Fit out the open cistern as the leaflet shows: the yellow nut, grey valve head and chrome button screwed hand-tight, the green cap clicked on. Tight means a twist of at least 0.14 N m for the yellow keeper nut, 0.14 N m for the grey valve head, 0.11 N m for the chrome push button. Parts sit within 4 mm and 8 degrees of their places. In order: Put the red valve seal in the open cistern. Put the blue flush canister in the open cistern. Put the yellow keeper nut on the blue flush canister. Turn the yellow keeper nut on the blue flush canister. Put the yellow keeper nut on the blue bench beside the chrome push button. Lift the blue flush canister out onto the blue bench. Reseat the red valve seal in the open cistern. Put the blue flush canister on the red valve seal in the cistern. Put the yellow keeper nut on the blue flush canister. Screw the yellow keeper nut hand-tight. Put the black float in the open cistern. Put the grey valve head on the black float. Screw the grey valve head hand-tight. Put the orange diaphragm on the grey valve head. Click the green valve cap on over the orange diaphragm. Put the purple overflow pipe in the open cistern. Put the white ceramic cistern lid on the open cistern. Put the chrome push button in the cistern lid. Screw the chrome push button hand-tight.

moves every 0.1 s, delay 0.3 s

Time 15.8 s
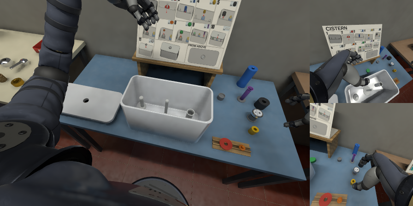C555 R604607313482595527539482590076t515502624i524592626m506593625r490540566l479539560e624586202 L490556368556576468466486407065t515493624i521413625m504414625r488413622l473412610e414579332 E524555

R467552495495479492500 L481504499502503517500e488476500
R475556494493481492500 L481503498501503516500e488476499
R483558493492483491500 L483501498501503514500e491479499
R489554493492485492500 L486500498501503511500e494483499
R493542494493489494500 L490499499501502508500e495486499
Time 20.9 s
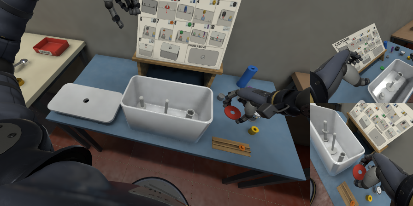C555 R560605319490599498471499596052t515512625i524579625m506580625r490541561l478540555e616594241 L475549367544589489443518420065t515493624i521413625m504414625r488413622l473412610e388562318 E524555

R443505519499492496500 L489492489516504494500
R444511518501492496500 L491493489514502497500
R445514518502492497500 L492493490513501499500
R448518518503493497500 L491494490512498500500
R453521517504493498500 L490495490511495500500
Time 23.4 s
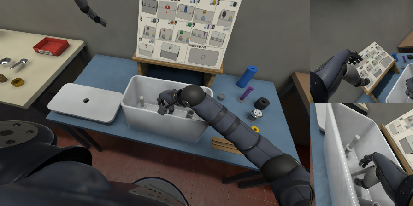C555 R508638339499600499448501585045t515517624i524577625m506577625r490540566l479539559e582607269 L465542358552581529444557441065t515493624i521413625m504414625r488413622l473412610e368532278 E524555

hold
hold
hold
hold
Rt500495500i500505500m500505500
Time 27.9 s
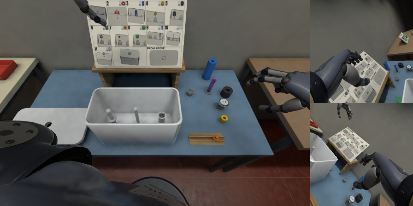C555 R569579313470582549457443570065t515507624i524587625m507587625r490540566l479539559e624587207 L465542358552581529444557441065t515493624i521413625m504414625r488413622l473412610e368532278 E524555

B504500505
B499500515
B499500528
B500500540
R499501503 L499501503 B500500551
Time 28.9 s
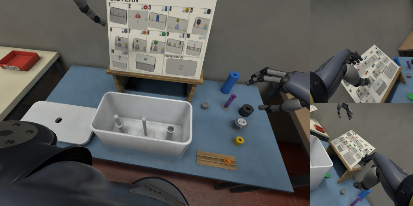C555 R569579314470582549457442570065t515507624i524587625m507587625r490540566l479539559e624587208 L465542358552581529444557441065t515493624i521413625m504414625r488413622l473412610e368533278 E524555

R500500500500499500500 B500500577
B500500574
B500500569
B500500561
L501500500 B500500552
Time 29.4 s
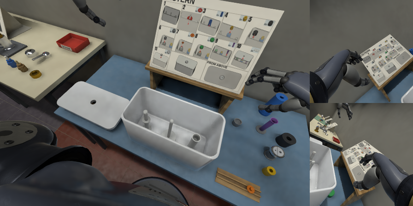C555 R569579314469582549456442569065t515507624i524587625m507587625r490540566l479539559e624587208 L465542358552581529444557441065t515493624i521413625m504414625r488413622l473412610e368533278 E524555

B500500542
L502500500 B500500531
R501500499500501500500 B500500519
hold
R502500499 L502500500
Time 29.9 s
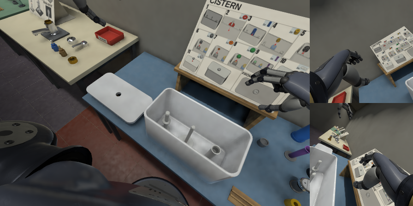C555 R569579314469582549456442569065t515507624i524587625m507587625r490540566l479539559e624587208 L465542358552581529444557441065t515493624i521413625m504414625r488413622l473412610e368532278 E524555

hold
hold
L499500500
hold
hold
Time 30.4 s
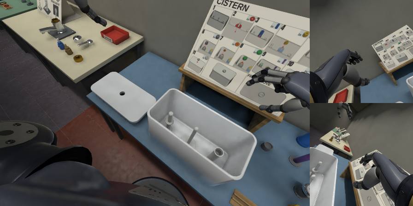C555 R569579313470582549457442570065t515507624i524587625m507587625r490540566l479539559e624587208 L465542358552581529444557441065t515493624i521413625m504414625r488413622l473412610e368532278 E524555

hold
E496500
E478498
E448494
E413490
E386487
E371486
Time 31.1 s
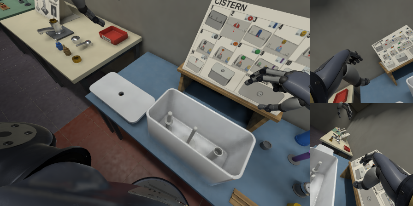C555 R565579317468582548454442568065t515507624i524587625m507587625r490540566l479539559e625587214 L460542357550581531446557438065t515493624i521413625m504414625r488413622l473412610e366532272 E521555

E373486
E390488
E421491
hold
hold
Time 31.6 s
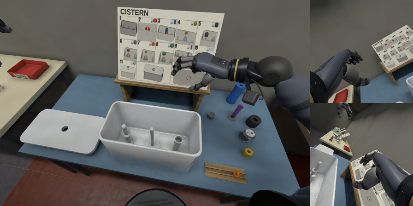C551 R506580341446582521424442529065t515507624i524587625m507587625r490540566l479539559e613588290 L396543313524581554491557419065t515493624i521413625m504414625r488413622l473412610e367534191 E486551

hold
hold
hold
hold
hold
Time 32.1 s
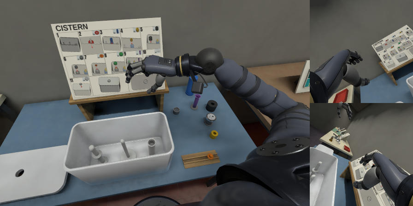C550 R483581340443582509419442513065t515507624i524587625m507587625r490540566l479539559e599589313 L381544290512581558508557419065t515493624i521413625m504414625r488413622l473412610e379534164 E474549

R507492509499506500500t500495500i500504500m500504500
R516485519498513499500
R527489529496521499500
R536499536494527499500
R540508538494530500500e523486478
R541513536494531500500e515499479
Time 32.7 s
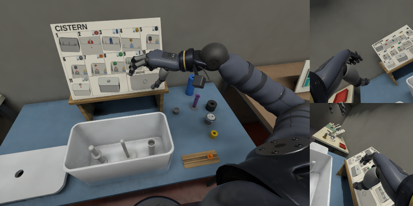C550 R489577348446583516422444529073t515503624i524591625m507591625r490540566l479539559e604583311 L381544290512581558508557419065t515493624i521413625m504414625r488413622l473412610e379534164 E474549

R541517535493532500500e506513483
R541520535493533500500
R540523534493534501500
R540525533493535502500
R539527533492535502500
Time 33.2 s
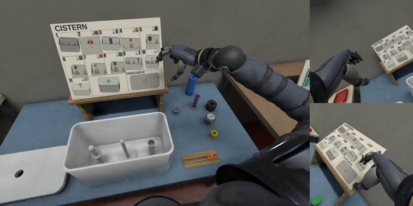C550 R511584368460586532452450573074t515502624i524591625m507591625r490540566l479539559e610584301 L381543290512581558508557419065t515493624i521413625m504414625r488413622l473412610e379534165 E474549

R537528533492534503500
R535529533491534504500
R534530534491535505500
R531530535491535506500
R529531535491535508500
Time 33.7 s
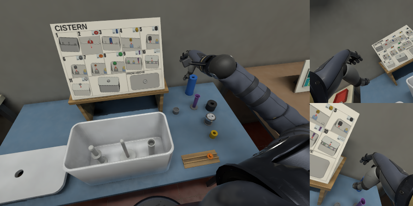C550 R532598386477589539509462592074t515502624i524591625m507591625r490540566l479539559e602598301 L381543290512581558508557419065t515493624i521413625m504414625r488413622l473412610e379534165 E474549

R526532536491535509500
R523532536492534510500e461510523
R519532537493532512500
R516532536494530512500
R509529528495523510500
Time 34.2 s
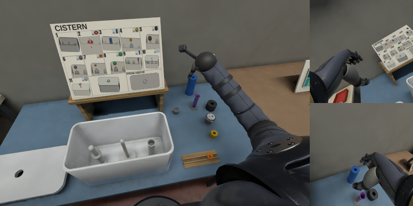C550 R548614405486593535568483572074t515502624i524591625m507591625r490540566l479539559e583608311 L381543290512581558508557419065t515493624i521413625m504414625r488413622l473412610e379534164 E474549

R504524519497516507500
R501514509499508503500
R500505503500503501500
R500500500
hold
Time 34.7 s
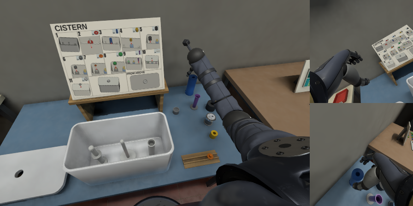C550 R553627418484593534590500543074t515502624i524591625m507591625r490540566l479539559e568608319 L381544290512581558508557418065t515493624i521413625m504414625r488413622l473412610e379534164 E474549

hold
hold
R500508501
R500517502
R500521501
R500520500
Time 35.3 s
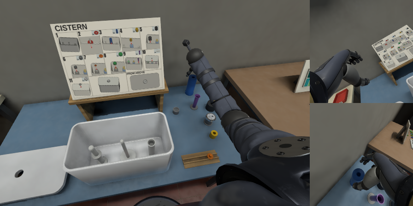C550 R553628418484593534591500542074t515502624i524591625m507591625r490540566l479539559e568608319 L381543290512581558508557419065t515493624i521413625m504414625r488413622l473412610e379534164 E474549

R500518500
R500516500
R500510500
hold
hold
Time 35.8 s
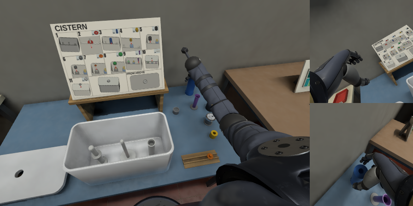C550 R553638418484593534591500542074t515502624i524591625m507591625r490540566l479539559e566611317 L381543290512581558508557419065t515493624i521413625m504414625r488413622l473412610e379534164 E474549

hold
R500501499t500508500i500491500m500491500
R499502499t500512500i500487500m500488500
Rt500512500i500487500m500488500
Rt500511500i500488500m500488500
Rt500510500i500495500m500494500
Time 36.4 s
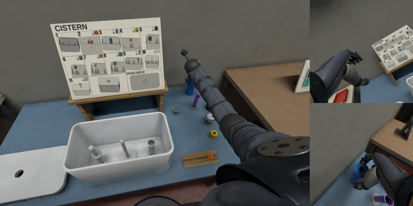C550 R553640418484593534591500542059t515509625i524583625m507583625r490540566l479539559e566611316 L381543290512581558508557419065t515493624i521413625m504414625r488413622l473412610e379534164 E474549

Rt500499500i499500500m500501500
Rt501508499i499497499m500497499r500500499l500500499
Rt501516497i499492499m499492498r500500497l500500497
R500498500t502522495i499489498m499489497l501500497
R500492500r500500497
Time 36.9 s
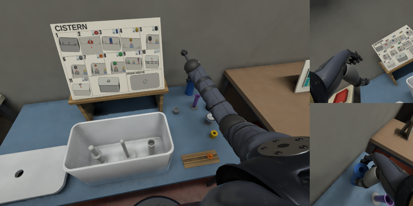C550 R553640418484593534591500542047t515515625i523575625m507577625r490540566l479539559e566611316 L381543290512581558508557419065t515493624i521413625m504414625r488413622l473412610e379534164 E474549

R500484499t501523495i499486498m500487497r500500497l501501498e504494504
R499473496499498499500r500500497l501500498
R497464492498496499500r500500497l500500498
R494460486497494499500r500500497l500500498
R491462481497493499500
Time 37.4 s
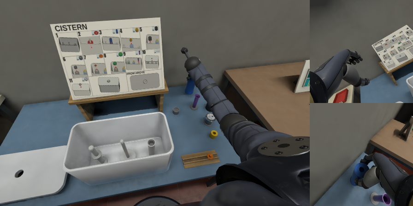C550 R553634417484593533590500543043t515517624i524574626m506576625r490540561l479540555e568610317 L381544290512581558508557418065t515493624i521413625m504414625r488413622l473412610e379534164 E474549

R492469482497493499500i499488497r500501498l500501498
R493479486497494500500
R496489492
R499497497499499500500t500523495r499501499l500501499
R500500500
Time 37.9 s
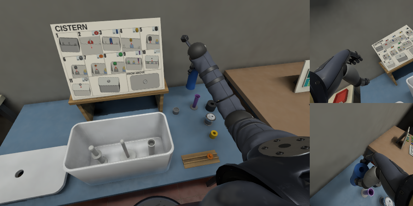C550 R549616409482595527585501553043t515516624i524573625m506576625r491541558l479540552e571607319 L381544290512581558508557419065t515493624i521413625m504414625r488413622l473412610e379534165 E474549

hold
R499498498r500501499
R495488490500499500500
R490477481500498499500e504497501
R486467471501496499500e506495502
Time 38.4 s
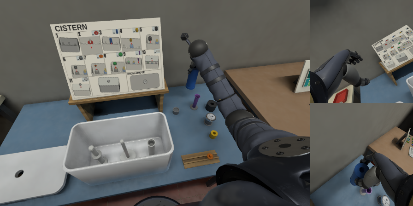C550 R548615408482595526584501554043t514516624i524573625m506576625r490542557l478541551e571607319 L381544290512581558508557419065t515493624i521413625m504414625r488413622l473412610e379534164 E474549

R484462464501493498500
R485465464501490498500
R486469469501488499500e528478503
R486472469501486499500e546460504
R484471463502479499500e551454499
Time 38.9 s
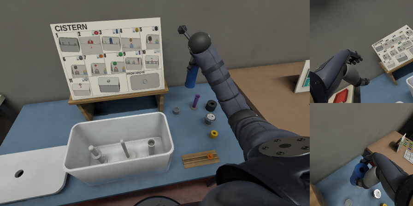C550 R542599393482595527579498562043t514516624i524573625m506576625r490542556l478541551e574605319 L381544290512581558508557419065t515493624i521413625m504414625r488413622l473412610e379534165 E474549

R479472458502471500500e547455492
R475475460501466502500e541460488
R471481465500464503500e529474487
R468487470498464504500t503523495r500501500
R464490474497464505500
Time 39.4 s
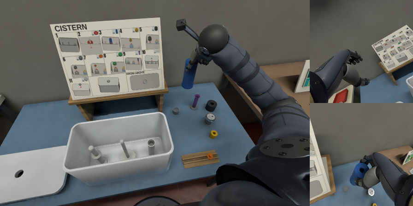C550 R531585374473594521546494589043t514516624i525573625m506576625r490542556l478541551e597584318 L381544290512581558508557419065t515493624i521413625m504414625r488413622l473412610e378534165 E474549

R459492475496464505500
R454494474495465504500
R450494471494467503500
R448494468495470502500
R449494465496475501500
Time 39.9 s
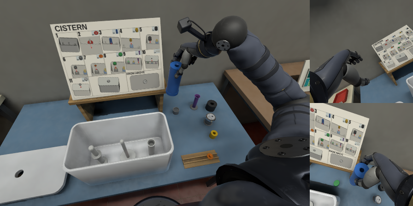C550 R510580358462592493483500599043t515516624i525573625m506575625r490543556l478541551e596584319 L381544290512581558508557419065t515493624i521413625m504414625r488413622l473412610e378534164 E474549

R451495461498480500500
R454495457500484500500
R456497454501488500500
R460500452503492499500e457495517
R464506451504494499500e462491514
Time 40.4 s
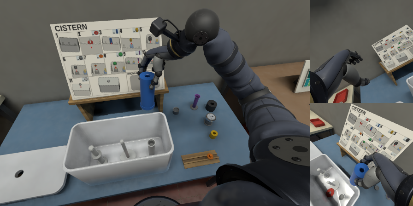C550 R485577337469591473443505582043t515516624i525573625m506575625r490543556l478541551e573587331 L381544290512581558508557418065t515493624i521413625m504414625r488413622l473412610e379534164 E474549

R470517453505496500500t501524495i498488497
R477526460505498500500
R487529475
R495526489501500501500
R500515497
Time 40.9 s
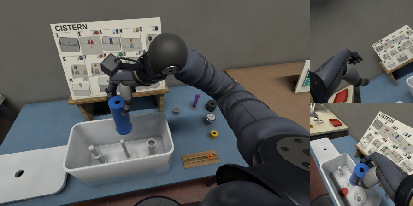C550 R467584313474594477435500576043t515516624i524573625m506575625r490543556l478541551e553587337 L381544290512581558508557418065t515493624i521413625m504414625r488413622l473412610e379534165 E474549

hold
hold
hold
R498505500500500498500
R498511499500500497500
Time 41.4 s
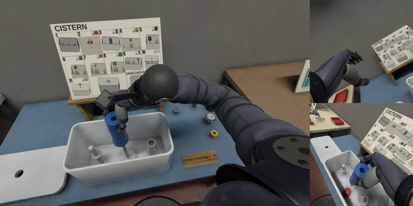C550 R465591310473594478435499576043t515516624i524573625m506575625r490543556l478541551e553592334 L381544290512581558508557419065t515493624i521413625m504414625r488413622l473412610e379534164 E474549

R498514499
R499516500500500499500
R500521500
R501525500t500523495m501487496
R501528500
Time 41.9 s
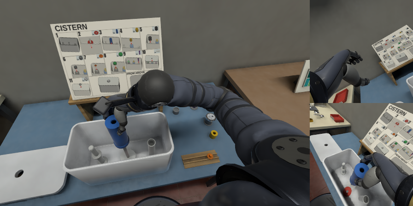C550 R465597310476594478435501576043t515516624i524573625m506575625r490543556l478541551e554594333 L381544290512581558508557419065t515493624i521413625m504414625r488413622l473412610e379534164 E474549

R501531500
R500534500
R500535500
R500535500e516510487
R500533499e514508488
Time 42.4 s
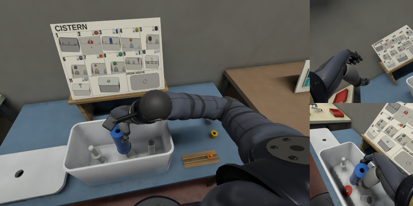C550 R465612310476594478435501576043t514516624i524573625m507575625r490543556l478541551e562602327 L381544290512581558508557419065t515493624i521413625m504414625r488413622l473412610e379534164 E474549

R501529500t502524496e511508489
R501525500e509508490
R500520500e506506492
R500515499t503525495i498489498m499488497e505504494
R500509500
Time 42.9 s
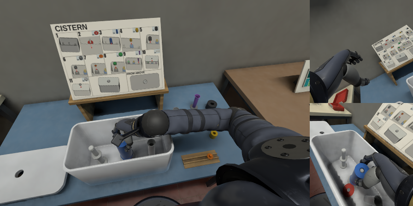C550 R465630310476595478435501576043t514516624i524572625m507575625r490543556l478541551e568607320 L381544290512581558508557419065t515493624i521413625m504414625r488413622l473412610e379534164 E474549

hold
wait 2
Rt501512498i499494499m500494498
R501500500t499500500i500499500m500499500
R501499500t500499500i500501500m500501500
R500496500t500498500i500503500m500503500
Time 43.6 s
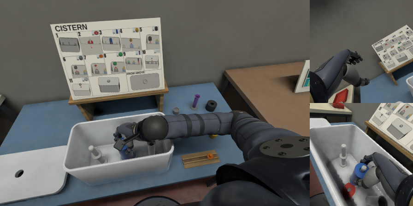C550 R465633310476594478435501576043t515516625i524573625m506575625r490543556l478541551e570608319 L381544290512581558508557419065t515493624i521413625m504414625r488413622l473412610e379534164 E474549

R500484500t500497500i500504500m500504500
R500470500t500493500i500509500m500508500r500499502l500499501
R500460502500499500500t500494500i500509500r500500504l501497503
R501454506501497499500t500497500r500499504l500498505
R506453518502489497500l500499503
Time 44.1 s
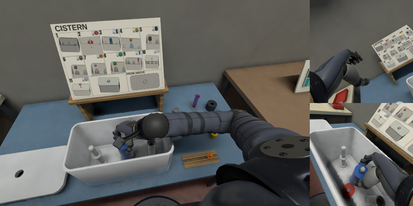C550 R465627310476594478435501576054t515511625i524579625m507581625r490543557l478541551e568606321 L381544290512581558508557419065t515493624i521413625m504414625r488413622l473412610e379534164 E474549

R511456530504481495500t500501500r500497504l500500502
R519464538505477494500r500498504l501500502
R526472539505475494500r500499504
R533480536506475495500l500500502
R539487532507475496500l500500502
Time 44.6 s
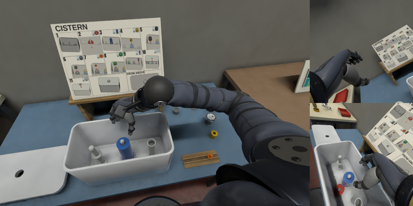C550 R470604321487597479419502558062t515508625i524585625m507585625r490540563l479539556e569590332 L381544290512581558508557419065t515493624i521413625m504414625r488413622l473412610e379534164 E474549

R544496528507475497500r500500501
R549503524507476498500
R553509520506478498500
R555514516506480499500
R555519512505481500500
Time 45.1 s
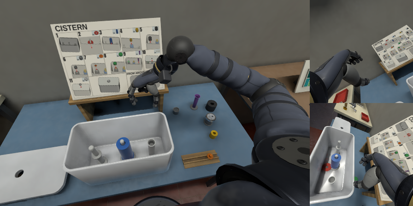C550 R492599338502599489402504517062t515508625i524585625m506585625r490540566l479539559e588579327 L381544290512581558508557419065t515493624i521413625m504414625r488413622l473412610e379534164 E474549

R556522508505482500500
R555525505504483500500
R555528502503485500500
R554531500502486501500
R553532498502486501500
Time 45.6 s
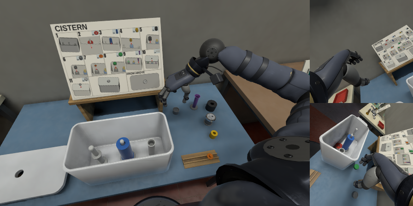C550 R522609344504600499401504483062t515508625i524585625m506585625r490540566l479539559e609567310 L381544290512581558508557419065t515493624i521413625m504414625r488413622l473412610e379534164 E474549

R551534496501487501500
R550536495500487501500
R548539494500488501500
R546541493500488501500
R542544492499489500500
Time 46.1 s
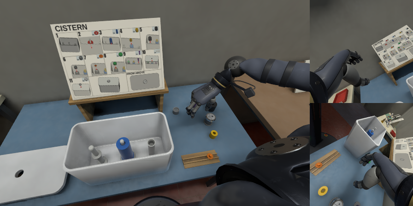C550 R550627343501600502408502460062t515508625i524585625m506585625r490540566l479539559e617550300 L381544290512581558508557419065t515493624i521413625m504414625r488413622l473412610e379534165 E474549

R536544491498490500500
R525539493499493500500
R514530496500496500500
R505517498500498499500
R501505500
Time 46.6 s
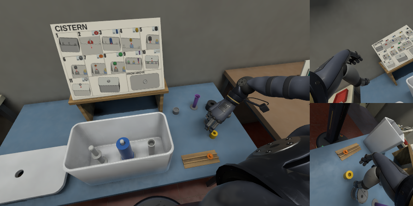C550 R570649339499600500417500444062t515508625i524585625m506585625r490540566l479539559e617554300 L381544290512581558508557419065t515493624i521413625m504414625r488413622l473412610e378534164 E474549

hold
hold
hold
hold
R499508499t500504500i499495500m500495500
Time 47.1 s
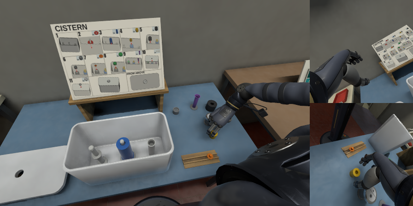C550 R571654339500600500418500443062t515508625i524585625m506585625r490540566l479539559e617557301 L381544290512581558508557419065t515493624i521413625m504414625r488413622l473412610e379534164 E474549

R498516499
R499519499t500504500
R500516499t500505500i500497500m500498500r500500499
R500509499t500501500i501500500m499500500r499500500
R500503499m500501500
R500500500i500501500
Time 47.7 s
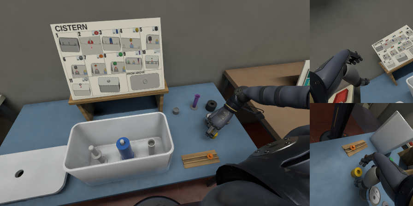C550 R571660339500600500418500443053t515512625i523580625m506580625r490540566l479539559e616562302 L381544290512581558508557418065t515493624i521413625m504414625r488413622l473412610e379534164 E474549

R500500500
Rt500504500i500496500m500496500r501500500
R501501500t500512500i500488500m500488500
R501502499t500512500i500488500m500488500
Rt500511500i500488500m500488500
Rt500509500i500495500m500495500
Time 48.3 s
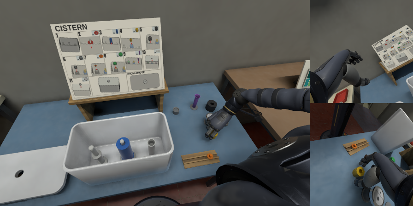C550 R571661338500600500418500443048t515515625i524578625m506578625r490540566l479539559e616563302 L381544290512581558508557419065t515493624i521413625m504414625r488413622l473412610e379534164 E474549

Rt500500499i500499500m500499500
Rt501507498i499497499m500498499r500500499
Rt501513496i499493498m500494497r500500497l501501498
Rt502518495i499492498m500492497
R500499500r500500497l501500497
